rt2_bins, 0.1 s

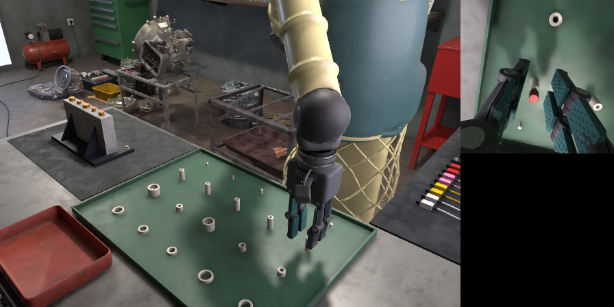R 781 163 59, 0 0 -100, -16 -99 0, 30. Camera 1323 344 522, -74 -48 -48, -55 84 0

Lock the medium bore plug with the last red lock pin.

0 128 128 128 128 128 126 240
